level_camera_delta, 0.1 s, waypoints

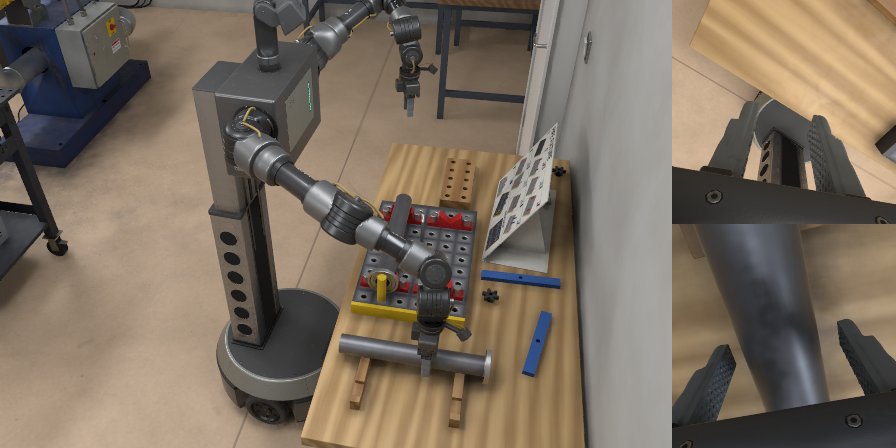R 189 1345 1079, 0 100 0, -23 0 -97, 81. L 209 1155 1994, 0 100 0, 14 0 -99, 39. Base. Camera 2238, -2 64 77, 100 3 0

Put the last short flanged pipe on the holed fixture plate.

R500500500500500500460 L500501501500500500500 B500500500
